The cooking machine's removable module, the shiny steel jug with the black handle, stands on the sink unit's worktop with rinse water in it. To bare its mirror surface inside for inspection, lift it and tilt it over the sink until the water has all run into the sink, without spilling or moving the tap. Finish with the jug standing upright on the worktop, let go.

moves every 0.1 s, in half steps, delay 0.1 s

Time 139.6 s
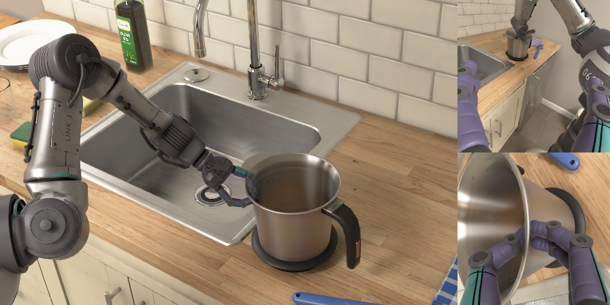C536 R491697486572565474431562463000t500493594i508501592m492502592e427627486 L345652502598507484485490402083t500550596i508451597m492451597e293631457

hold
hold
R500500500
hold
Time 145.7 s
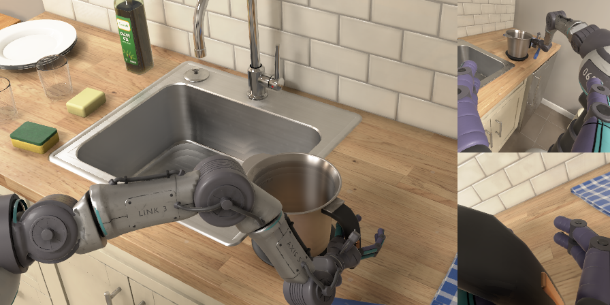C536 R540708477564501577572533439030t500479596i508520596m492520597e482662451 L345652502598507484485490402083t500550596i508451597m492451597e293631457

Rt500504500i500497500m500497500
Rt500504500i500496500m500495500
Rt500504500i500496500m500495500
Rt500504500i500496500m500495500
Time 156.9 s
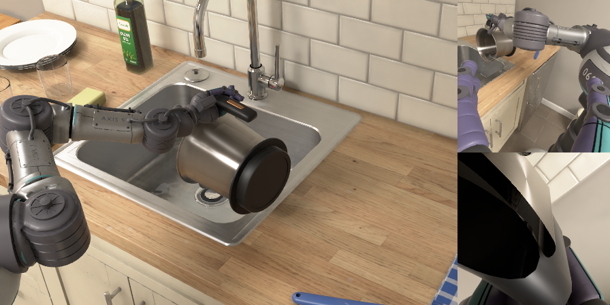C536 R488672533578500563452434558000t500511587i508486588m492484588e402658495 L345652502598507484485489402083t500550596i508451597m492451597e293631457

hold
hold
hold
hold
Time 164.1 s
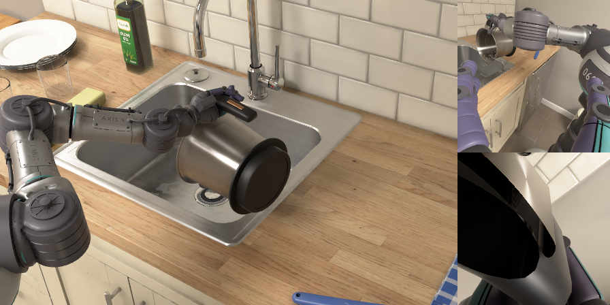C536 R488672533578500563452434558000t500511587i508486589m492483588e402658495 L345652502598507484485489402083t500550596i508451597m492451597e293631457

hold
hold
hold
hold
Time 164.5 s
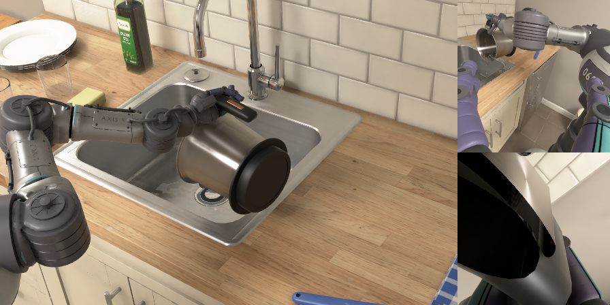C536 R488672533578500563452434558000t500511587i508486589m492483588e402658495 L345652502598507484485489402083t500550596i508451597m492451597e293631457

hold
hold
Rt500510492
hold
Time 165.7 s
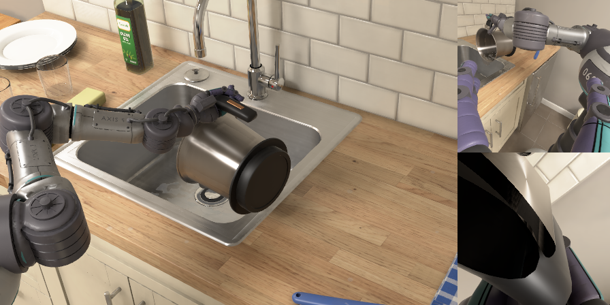C536 R487672533578500563452435559000t500511587i508486589m492483588e402658495 L345652502598507484485489402083t500550596i508451597m492451597e293631457

R487496514475500485500
R483494518474500483500 L499498497
R483494518473500480500
R483496518473500480500
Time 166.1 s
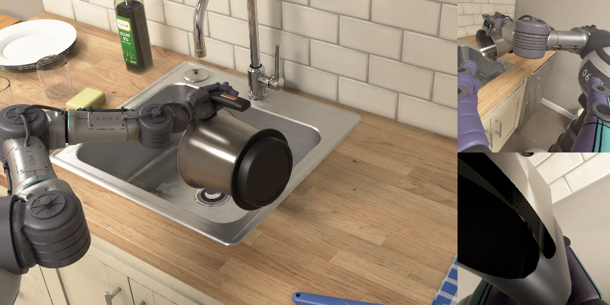C536 R485672537578500563445451568000t500511587i508486589m492483588e399662494 L345652502598507484485489402083t500550596i508451597m492451597e293631457

R487496514474502483500e492496497
R487496513477502486500e497476497
R490498509482500490500e500474500
R492496506486500491500e501482498
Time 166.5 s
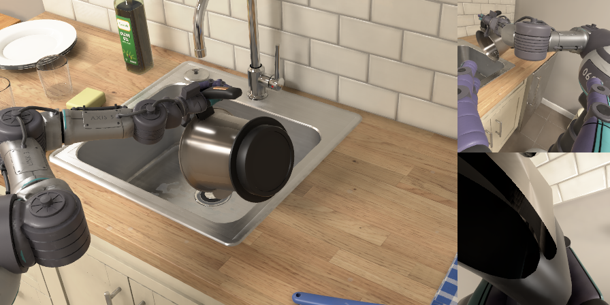C536 R482672541578500563440469574000t500511587i508486589m492483588e398662493 L345652502598507484485489402083t500550596i508451597m492451597e293631457

R497492503489500494500e502490501
R498496499491500497500e502496501
Re502494501
hold
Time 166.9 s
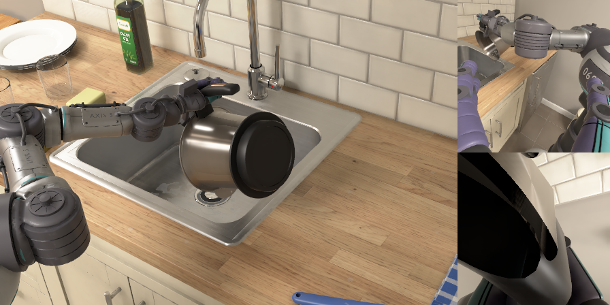C536 R481672541578500563440473575000t500511587i508486589m492483588e398661493 L345652502598507484485489402083t500550596i508451597m492451597e293630457

hold
R499494497492500497500
hold
R498496499492500497500
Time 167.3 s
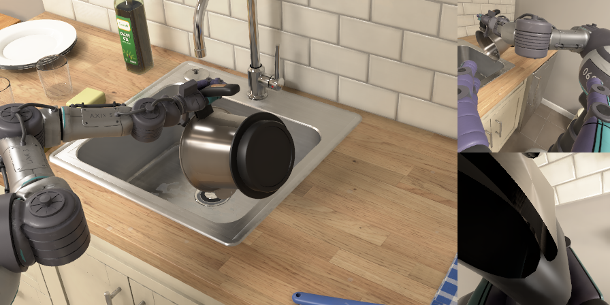C536 R481672541578500563440473575000t500511587i508486589m492483588e397661493 L345652502598507484485489402083t500550596i508451597m492451597e293630457

hold
hold
hold
hold
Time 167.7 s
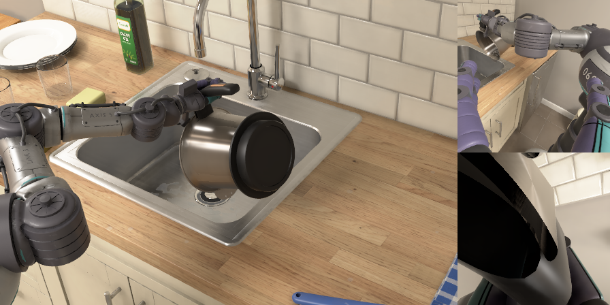C536 R481672541578501563440474575000t500511587i508486589m492483588e397661493 L345652502598507484485489402083t500550596i508451597m492451597e293630457

R499496497492500497500
R499494497e500490500
Rt500509493i500488490e501486498
R499496497
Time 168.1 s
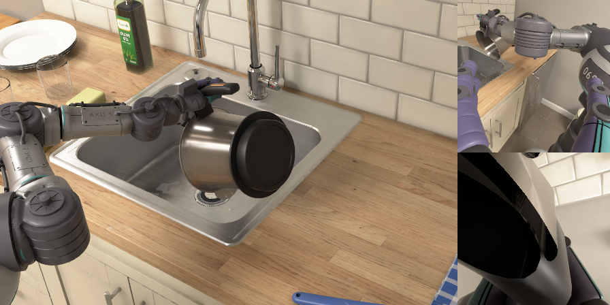C536 R481671541578501563439474575000t500511587i508486589m492483588e397660493 L345652502598507484485490402083t500550596i508451597m492451597e292630457

hold
hold
R498496499509500510500
R498496499526500522500
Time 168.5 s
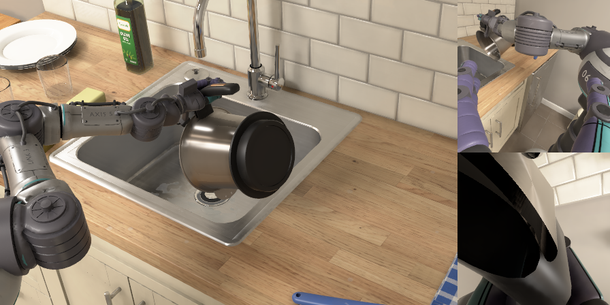C536 R481672541578501563440472575000t500511587i508486589m492483588e398659493 L345652502598507484485490402083t500550596i508451597m492451597e293631457

R498496499540500533500
R499496497547500542500
R499496497557500549500
R501496498566500554500e534436495
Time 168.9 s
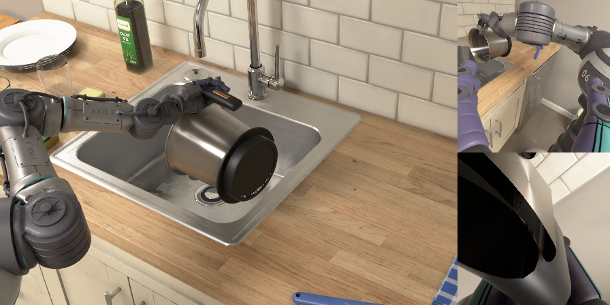C536 R481672541578501563455432558000t500511587i508485588m492483587e399654493 L345652502598507484485489402083t500550596i508451597m492451597e293631457

R501496498571502558500e554414489
R498494499573502559500t500510492i500491492
R498494499574500561500i500493494
R498496499574500561500t500510491i500494495
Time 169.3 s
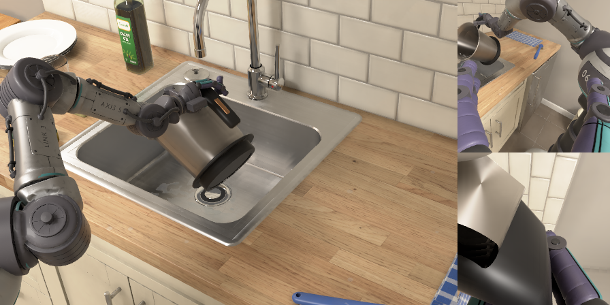C536 R481672541578501563500400501000t500511587i508483587m492483588e411637491 L345652502598507484485489402083t500550596i508451597m492451597e293631457

R499496497571500558500
R499498497573500557500t500510491
R499498497568500555500
R500496500559500550500
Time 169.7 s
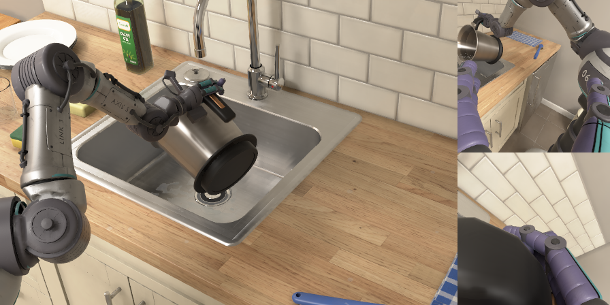C536 R481672541578500563536419455000t500512586i508483587m492483588e418632489 L345652502598507484485489402083t500550596i508451597m492451597e293631457

R498496499549500542500t500509493
R502496494541500535500m500492492
R526496469533500528500
R552498442528498524500
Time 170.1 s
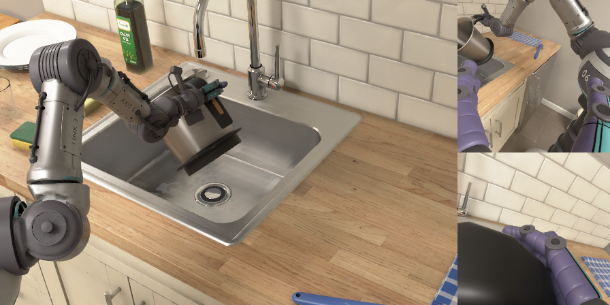C536 R482672540578500563556453431000t500512586i508483587m492484588e427628486 L345652502598507484485489402083t500550596i508451597m492451597e293631457

R565502427526496524500m500492493
R566504425526494524500e568486462
R563506427526494524500m500490492
R563508427527496526500m500490491
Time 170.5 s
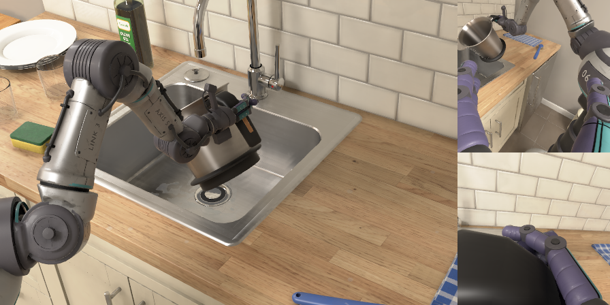C536 R496673525576500566564476427000t500512587i508483587m492485588e441625480 L345652502598507484485489402083t500550596i508451597m492451597e293631457

R566510425527494526500
R564512425525494526500e561506453
R563514427525494526500e540514476
R563516428524494527500e536522483
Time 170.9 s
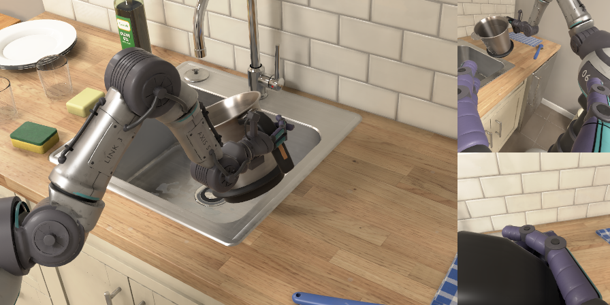C536 R511676509573500569569501427000t500512586i508483587m492486588e457626469 L345652502598507484485490402083t500550596i508451597m492451597e293631457

R563518427524494527500e539526478
R563520427524494527500e541534480
R559522432523494527500e542536476
R554522436521494524500e543538468
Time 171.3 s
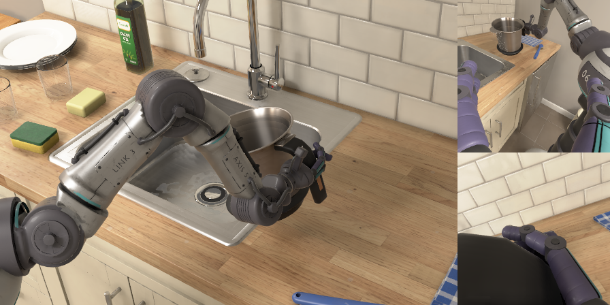C536 R526682493569500573570524433000t500512586i508483587m492486588e466633466 L345652502598507484485489402083t500550596i508451597m492451597e293631457

R548522440518494521500
R543524447514496520500
R538522456509496516500t500508493
R531522464507496511500
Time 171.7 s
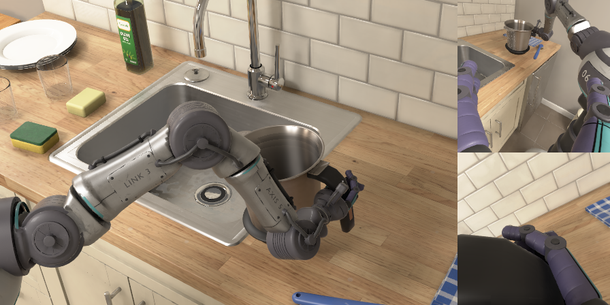C536 R536688481566500575570538439000t500513586i508483587m492487589e475642459 L345652502598507484485489402083t500550596i508451597m492451597e293631457

R519526477
R506528489
R499526497t500508494m500488490
R498522499
